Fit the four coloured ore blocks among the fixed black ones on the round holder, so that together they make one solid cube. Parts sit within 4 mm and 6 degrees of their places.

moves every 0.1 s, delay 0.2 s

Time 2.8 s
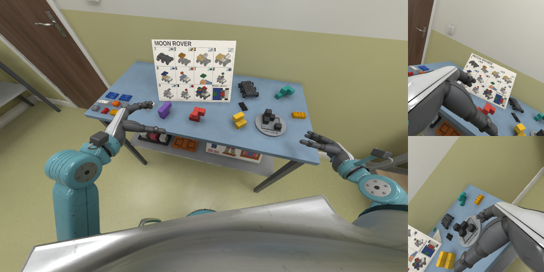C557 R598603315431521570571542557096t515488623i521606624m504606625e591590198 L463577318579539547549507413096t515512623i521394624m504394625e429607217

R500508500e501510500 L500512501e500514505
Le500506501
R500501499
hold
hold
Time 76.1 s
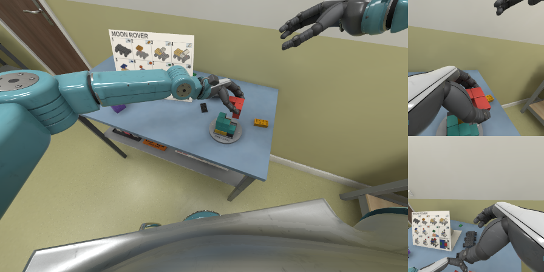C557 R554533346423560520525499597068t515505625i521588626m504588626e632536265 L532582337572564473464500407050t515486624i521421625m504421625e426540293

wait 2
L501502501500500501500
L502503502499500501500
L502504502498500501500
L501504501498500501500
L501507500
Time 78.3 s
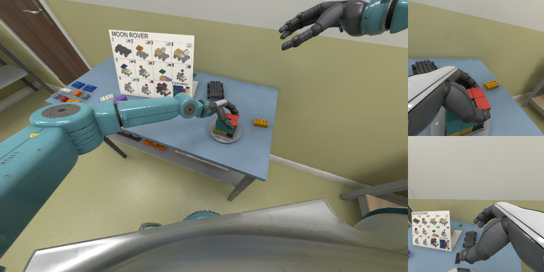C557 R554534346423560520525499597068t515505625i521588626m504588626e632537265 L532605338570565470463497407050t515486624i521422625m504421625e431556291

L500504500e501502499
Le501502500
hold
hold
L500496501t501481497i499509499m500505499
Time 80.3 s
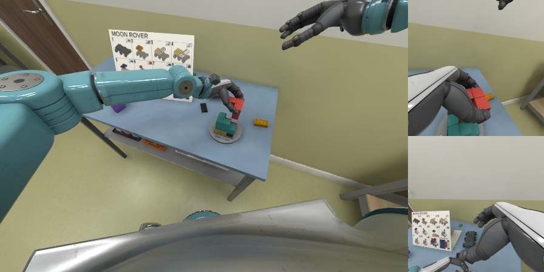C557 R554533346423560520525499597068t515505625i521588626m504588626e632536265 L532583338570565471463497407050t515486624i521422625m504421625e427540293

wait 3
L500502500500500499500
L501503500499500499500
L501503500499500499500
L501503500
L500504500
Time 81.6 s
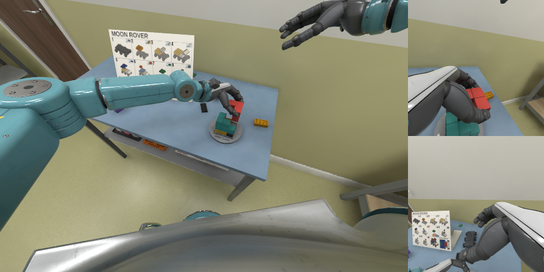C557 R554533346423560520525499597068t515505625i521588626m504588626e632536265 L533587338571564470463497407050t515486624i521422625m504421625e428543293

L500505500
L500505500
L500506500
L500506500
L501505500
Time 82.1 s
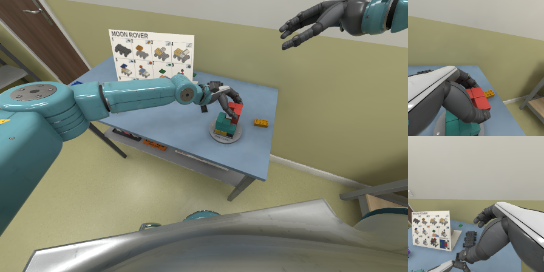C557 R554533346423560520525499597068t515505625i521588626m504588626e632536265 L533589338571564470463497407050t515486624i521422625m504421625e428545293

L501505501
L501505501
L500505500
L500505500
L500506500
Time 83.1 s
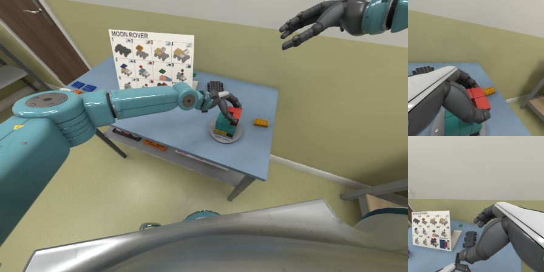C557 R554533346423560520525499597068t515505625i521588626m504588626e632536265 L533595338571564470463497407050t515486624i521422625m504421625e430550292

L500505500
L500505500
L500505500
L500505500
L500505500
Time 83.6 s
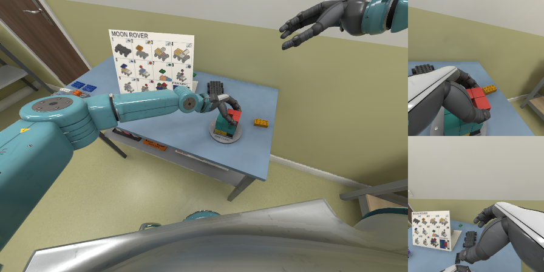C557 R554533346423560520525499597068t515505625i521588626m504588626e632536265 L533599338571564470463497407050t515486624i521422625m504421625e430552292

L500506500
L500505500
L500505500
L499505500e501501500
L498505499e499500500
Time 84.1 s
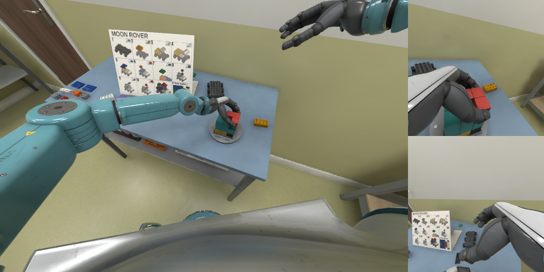C557 R554533346423560520525499597068t515505625i521588626m504588626e632536265 L533601338571564470463497407050t515486624i521422625m504421625e431554291

L497504499e498501499
L497505499e499503499
L499505500
L500505500
L500503500
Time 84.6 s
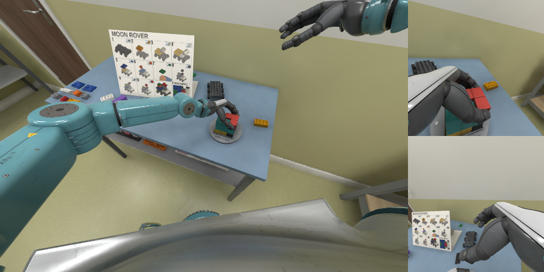C557 R554533346423560520525499597068t515505625i521588626m504588626e632536265 L532604337571564470463497407050t515486624i521422625m504421625e430555291

L500502500
L500502500
hold
hold
L500500500
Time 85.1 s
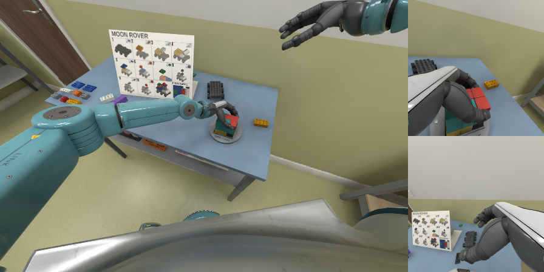C557 R554533346423560520525499597068t515505625i521588626m504588626e632536265 L532606337571564470463497407050t515486624i521422625m504421625e431557290

hold
Lt501485498i500509500m500505500
Lt500494500i500503500m500502500
Lt500501500i500500499m500499500
Lt500501500i500499500
Lt500502500i500498500m500498500
Lt500502500i500498500m500498500
Lt500505500i500495500m500495500
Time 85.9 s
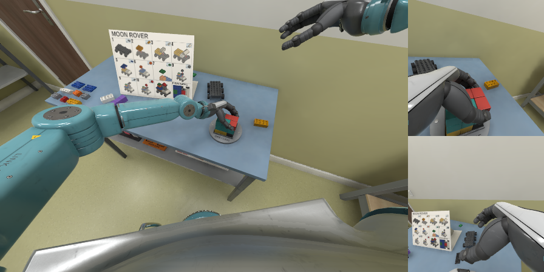C557 R554533346423560520525499597068t515505625i521588626m504588626e632536265 L532606337571564470463497407053t515488624i521420625m504419626e431557290

Lt500509500i500490500m500490500
Lt500513500i500486500m500486500
Lt500515500i500483500m500483500
Lt501514499i500489500m500486500
hold
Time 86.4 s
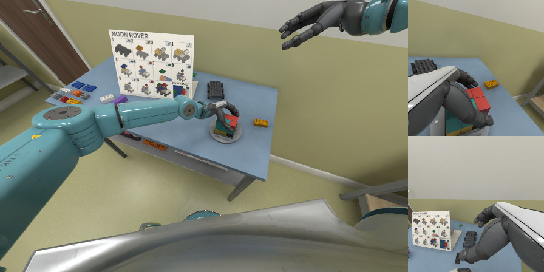C557 R554533346423560520525499597068t515505625i521588626m504588626e632536265 L532606337571564470463497407078t515500625i521407626m504406626e431557290

Li500497499
hold
hold
hold
hold
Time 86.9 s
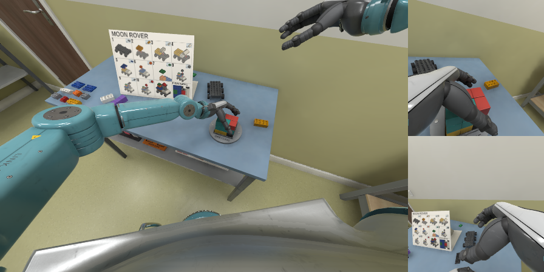C557 R554533346423560520525499597068t515505625i521588626m504588626e632536265 L532606337571564470463497407096t516511624i521396625m504395626e431557290

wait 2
L498495501
L496489501
L492477503
L486468504
L474466501500501501500e473478499
L460470498501501501500e462479494
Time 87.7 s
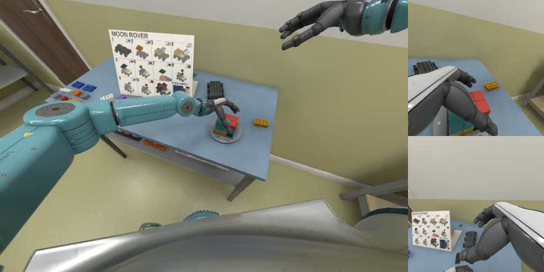C557 R554533346423560520525499597068t515505625i521588626m504588626e632537265 L530601338571564470463497407096t516511623i521395624m504395626e428554291

L451476495502501502500
L448482493501502503500
L447487492501502503500
L447491492502503503500
L446498491502503503500e463499474
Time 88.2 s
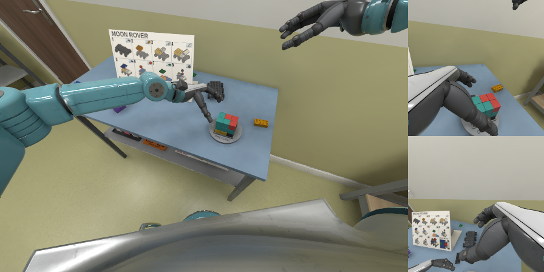C557 R554533346423560520525499597068t515505625i521588626m504588626e632536265 L509586337568567471462498407096t516511623i521395624m504395626e409544286

L447504491502503504500
L452508492502502504500
L459511492502502503500
L471510494502502502500
L482507497501502502500
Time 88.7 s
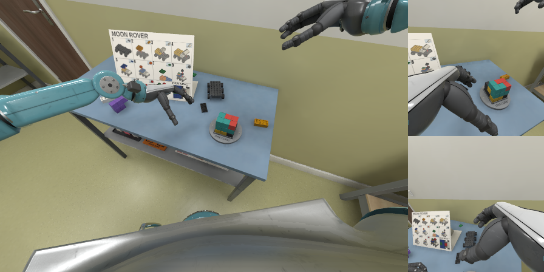C557 R554533346423560520525499597068t515505625i521588626m504588626e632536265 L481586332563573471459499409096t516511623i521395624m504395626e390544273

L492504499
L498501500
hold
hold
B500501499
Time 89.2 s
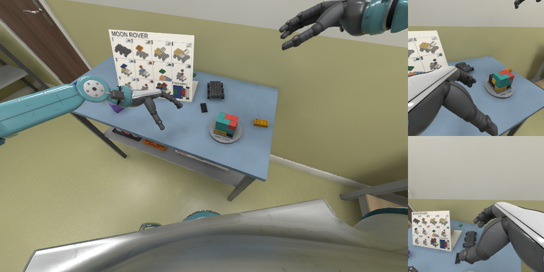C557 R554533346423560520525499597068t515505625i521588626m504588626e632536265 L471589331560575471457500410096t516511623i521395624m504395626e386546268

B502507496
B504515491
B506523486
B509530482
B511537477
B513543473
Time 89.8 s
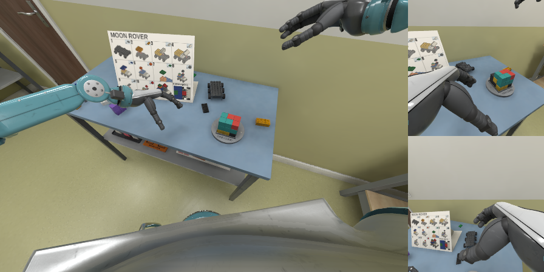C557 R554533346423560520525499597068t515505625i521588626m504588626e633536266 L471589331560575471457500410096t516511623i521395624m504395626e387546267

B514549469
B516554467
B517558464
R499501501499500499500 B519561462
B520563460
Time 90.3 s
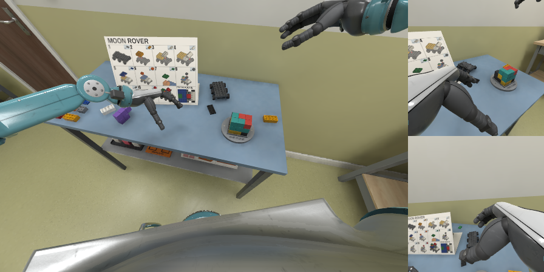C557 R554533346423560520525499597068t515505625i521588626m504588626e634536267 L471589331560575471457500410096t516511623i521395624m504395626e388546266

R499500500500500500500 B520564460
R500500500 B520565459
B520565460
B519563461
B518560462
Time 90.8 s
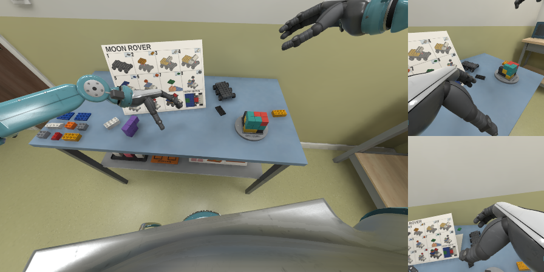C557 R554533346423561520525500597068t515505625i521588626m504588626e635537267 L472589331560575471457500410096t516511623i521395624m504395626e389546266

B517557464
B516553467
B515548470
B513542473
B510536477
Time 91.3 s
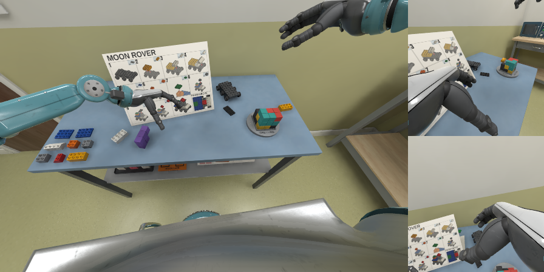C557 R554533346423561520525500597068t515505625i521588626m504588626e634537267 L472589331560575471457500410096t516511623i521395624m504395626e388546266

B508529482
B506522487
B504514491
B502506496
hold
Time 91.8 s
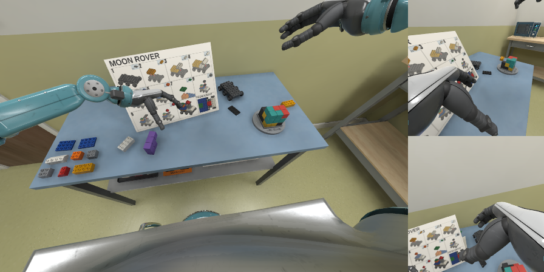C557 R554533346423561520525500597068t515505625i521588626m504588626e633537266 L472589331560575471457500410096t516511623i521395624m504395626e387546267

hold
hold
hold
hold
hold
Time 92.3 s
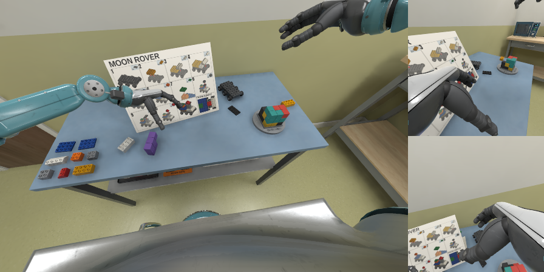C557 R554533346423561520525500597068t515505625i521588626m504588626e632537265 L472589331560575471457500410096t516511623i521395624m504395626e386546268

L495501499500499500500
L488501497500497501500
L478503494501494502500
L469504491501491502500
L459505489501489502500
L453506488501487503500
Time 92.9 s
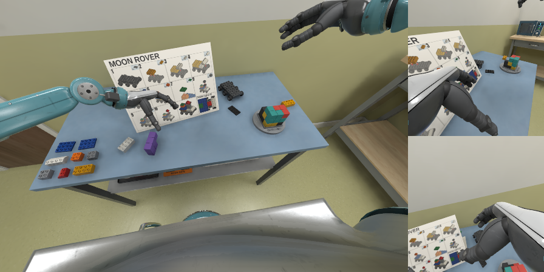C557 R554533346423561520525500597068t515505625i521588626m504588626e632537265 L466590329560576475461500408096t516511623i521395624m504395626e382545264

L450507487501486504500
L453508487501487504500e483490462
L465514489500489503500e489493472
L479519492500492502500
L493518495500496501500
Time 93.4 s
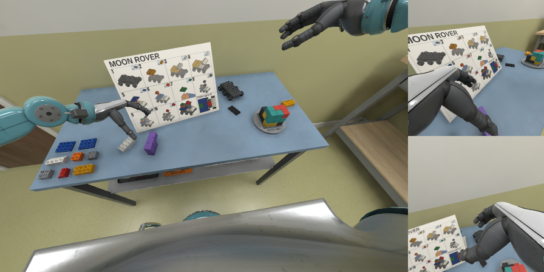C557 R554533346423561520525500597068t515505625i521588626m504588626e632537265 L444593324560579489482500402096t516511623i521395624m504395626e371542244

L501513497
L503506499
hold
hold
hold
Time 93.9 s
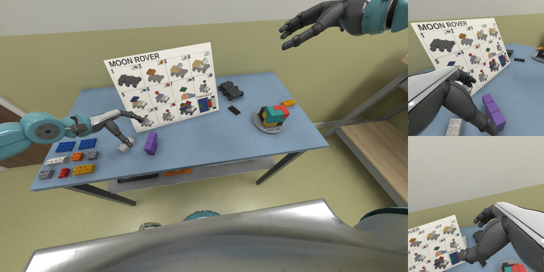C557 R554533346423561520525500597068t515505625i521588626m504588626e632537265 L437601321559581495492500400096t516511623i521395624m504395626e370542240

hold
L503505500499499500500
L506511500
L509517499
L512520499
L513521499
L512521499
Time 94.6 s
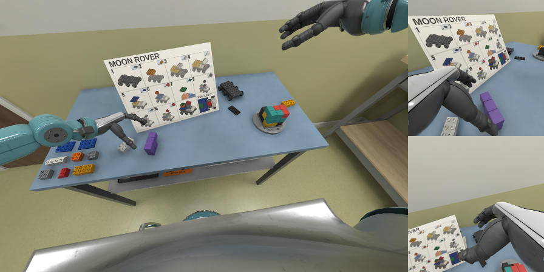C557 R554533346423561520525500597068t515505625i521588626m504588626e632537265 L440605321559581495493499400096t516511623i521395624m504395626e371544242

L510517499
L507512499
L504508500
L503505500
L502502500
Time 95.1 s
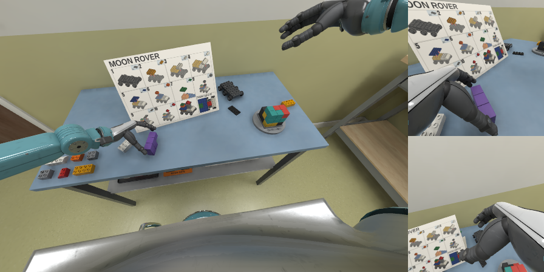C557 R554533346423561520525500597068t515505625i521588626m504588626e632537265 L445615320559581495492499400096t516511623i521395624m504395626e373550246

L500501500500500501500
hold
hold
Lt500494501i500506501m500502500
Lt500492501i500508501m500504500
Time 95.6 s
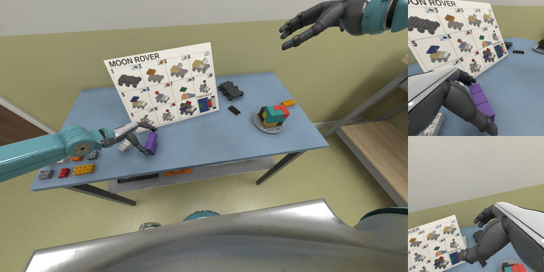C557 R554533346423561520525500597068t515505625i521588626m504588626e632537265 L446616320558581495493499400096t516511623i521395624m504395626e374551246

hold
Lt499495500i500505500m500504500
Lt499496500i500504500m500504500
Lt500496500i500504500m500504500
Lt500501500i500499500m500504500
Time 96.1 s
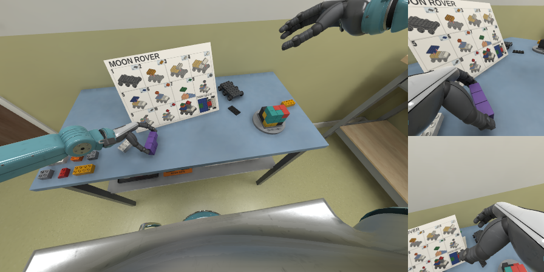C557 R554533346423561520525500597068t515505625i521588626m504588626e632537265 L446616320558581495493499400085t515502624i521405626m504400626e374551246

Lt500501500i500499500m500504500
Lm500504500
Lm500504500
Lt500499500m500500499
Lt500492501i500505501m500501500
Lt500485501i500509501m500503500
Lt501481501i499512501m500506500
hold
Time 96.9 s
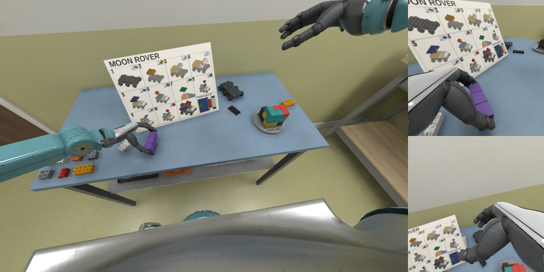C557 R554533346423561520525500597068t515505625i521588626m504588626e632537265 L446616320558581495493499400082t515502624i521405626m504405625e374551246

Li499512501m500507500
hold
hold
L500495501
L500489503
L498480510500499500500e499489504
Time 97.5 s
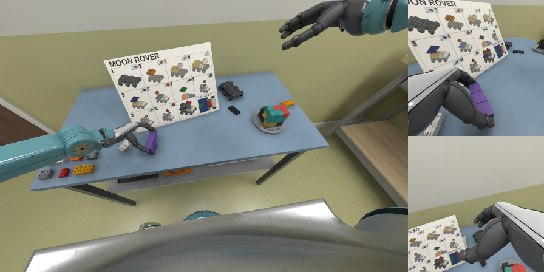C557 R554533346423561520525500597068t515505625i521588626m504588626e632537265 L446616320558581495493499400078t515500625i521407626m503406625e374551246

L496473517500498500500e500486507
L491466521500493500500e499486504
L486461522500487500500
L484460519500484500500
L484460517500483500500
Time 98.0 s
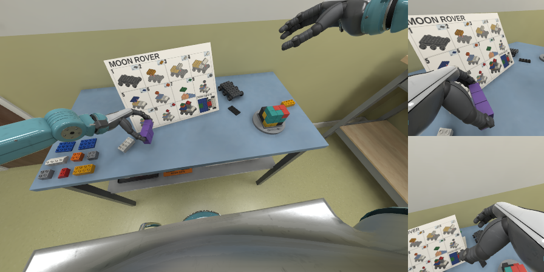C557 R554534346423561520525500597068t515505625i521588626m504588626e632537265 L444604327558581498498499400078t515500625i521407626m503406625e373545248

L483462515500482500500
L484463515500482500500
L484463515500482500500t500483501
L485464514500483500500
L485464514500483500500
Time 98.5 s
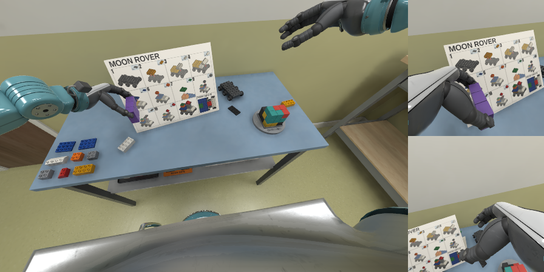C557 R554533346423561520525500597068t515505625i521588626m504588626e632537265 L434581338556581518533499405078t515500625i521407626m503406625e372540246

L485463514500482500500e504486511
L484463515501482501500e504484511
L485464515500483501500
L485464515500483500500
L486464514500483500500
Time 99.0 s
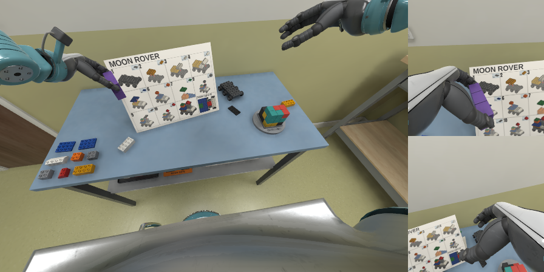C557 R554533346423561520525500597068t515505625i521588626m504588626e632537265 L425561346546581536562500421078t515500625i521407626m503406625e373534251

L487468513500485500500
L489474511500487500500
L493481507500491500500
L496488504500494501500
L498495502
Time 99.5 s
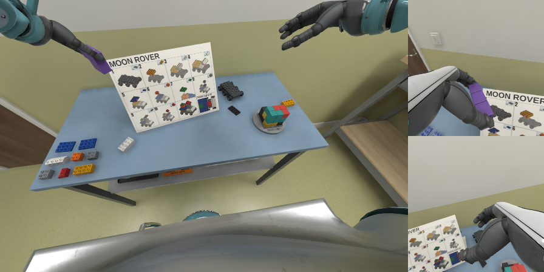C557 R554534346423561520525500597068t515505625i521588626m504588626e632537265 L418545354535581547581499441078t515500625i521407626m503406625e378527259

hold
hold
hold
B500498500
B499494501
B497489503
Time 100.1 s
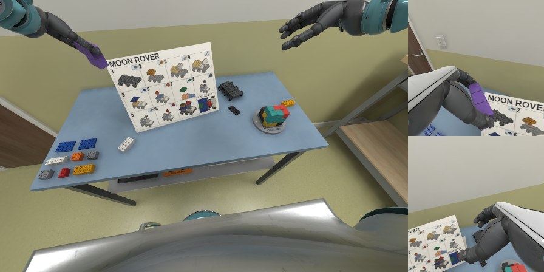C557 R554534346423561520525500597068t515505625i521588626m504588626e632537265 L417543354533581548583499444078t515500625i521407626m503406625e380525261

B496483504
B495477504
B493472505
B492467507
B491462508
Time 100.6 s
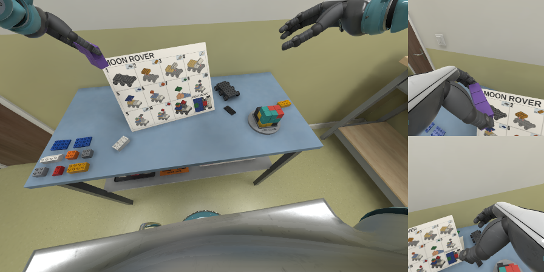C557 R554534346423561520525500597068t515505625i521588626m504588626e630537265 L417543354533581548583499444078t515500625i521407626m503406625e378525261

B490457509
B489452509
B488448510
B488445511
Lt500483500i500511500 B487442512
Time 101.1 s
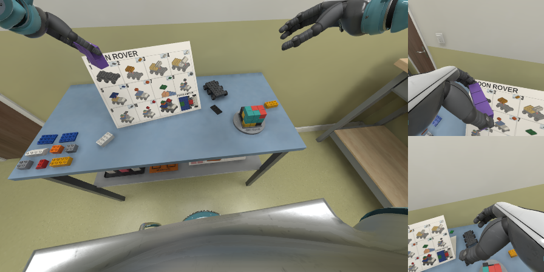C557 R554534346423561520525500597068t515505625i521588626m504588626e632537265 L417543354533581548583499444078t515500625i521407626m503406625e380525261

B486439513
B485436513
B485434513
B485433513
B485432514
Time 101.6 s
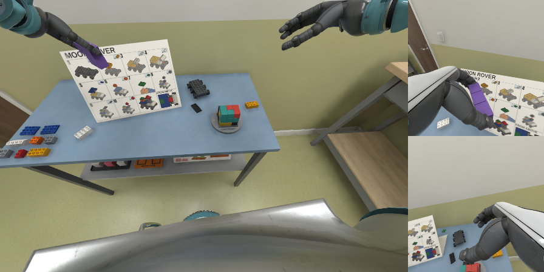C557 R554534346423561520525500597068t515505625i521588626m504588626e628537265 L417543354533581548583499444078t514500624i521407625m503406625e376525262

B485431514
B485430514
B484431514
B484432514
B485434513
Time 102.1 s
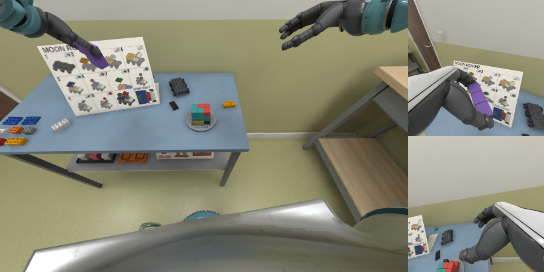C557 R554534346423561520525500597068t515505625i521588626m504588626e628537265 L417543354533581548583500444078t514500624i521407625m503406625e376525262

B486435513
B486438513
B486440512
B487443511
B488447511
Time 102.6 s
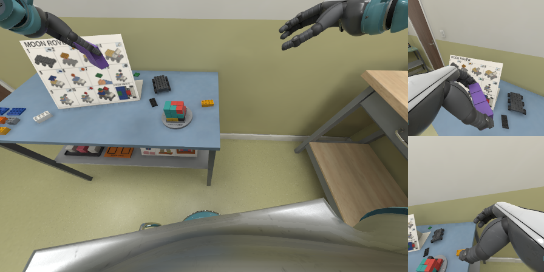C557 R554534346423561520525500597068t515505625i521588626m504588626e628537265 L417543354533581548583500444078t514500624i521407625m503406625e376525262

B489451510
B490456509
B491460508
B492465507
Lt502483501 B493470506
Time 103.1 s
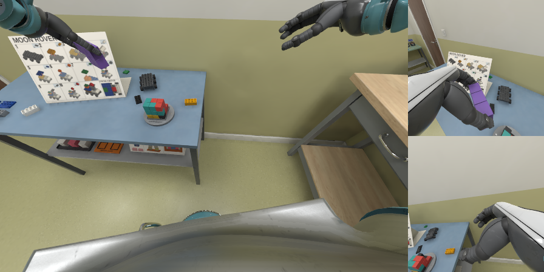C557 R554534346423561520525500597068t515505625i521588626m504588626e631537265 L417543354533581548583500444078t514500624i521407625m503406625e379525261

B494475505
B495481504
B497487503
B498492502
hold
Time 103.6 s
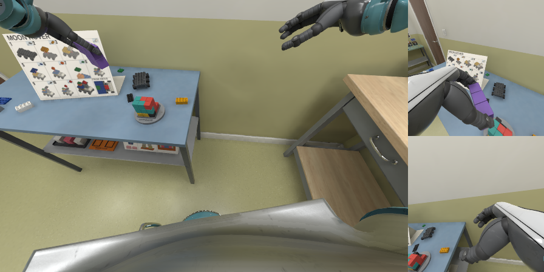C557 R554534346423561520525500597068t515505625i521588626m504588626e631537265 L417543354533581548583500444078t515500625i521407625m503406625e379525261

hold
hold
hold
hold
hold
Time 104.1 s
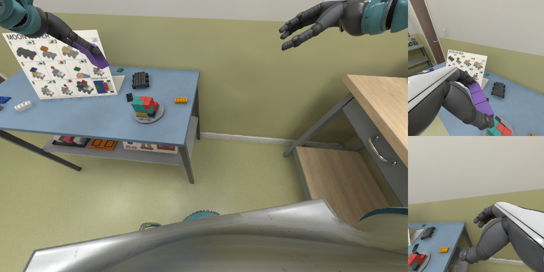C557 R554534346423561520525500597068t515505625i521588626m504588626e632537265 L417543354533581548583499444078t515500625i521407625m503406625e380525261

hold
L502504502500498500500
L504509506500496500500
L508518512500493500500
L511526517500489500500
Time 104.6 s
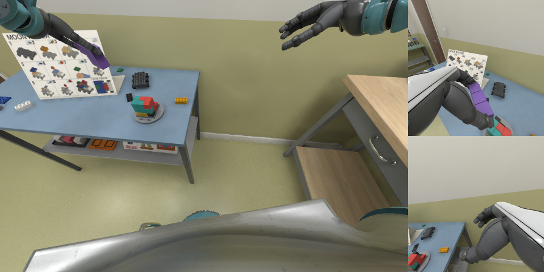C557 R554533346423561520525500597068t515505625i521588626m504588626e632537265 L418544355532581549584500446078t515500625i521407625m503406625e380526262

L515534521500486500500
L517539524500484500500
L518541526500483500500e534514532
L517542527500483500500e538514530
L516542525501485500500e540518528
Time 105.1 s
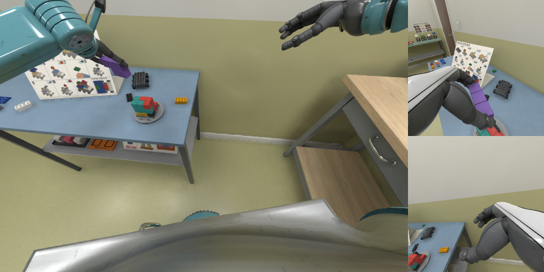C557 R554534346423561520525500597068t515505625i521588626m504588626e632537265 L423558365522581554593499464078t515500625i521407625m503406625e390531274

L515543521501487500500e538520522
L510541514500490500500
L505535507500495500500
L501526502501498500500
L500516500
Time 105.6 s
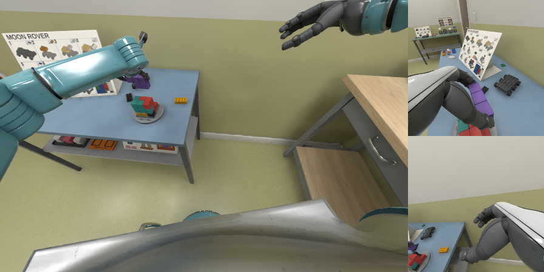C557 R554533346423561520525500597068t515505625i521588626m504588626e631537265 L431583377507581558600499490078t515500625i521407625m503406625e410541287

L500507500
hold
hold
Lt500483500
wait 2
L500501501499500500500
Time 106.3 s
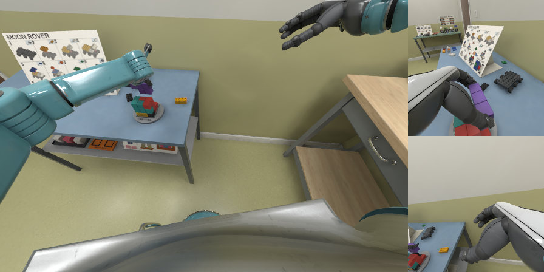C557 R554533346423561520525500597068t515505625i521588626m504588626e632537265 L431589377506581559600499491078t515500625i521407625m503406625e412545288

L499503502498500501500
L500504503497500501500
L500505502
L500506501
L500509500
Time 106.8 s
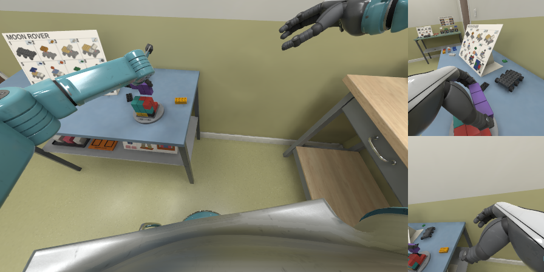C557 R554533346423561520525500597068t515505625i521588626m504588626e632537265 L431591378505583556600500491078t515500624i521407625m503406625e414545288

L500513500
L500516500
L502517500
L503516500e505505501
L502514499
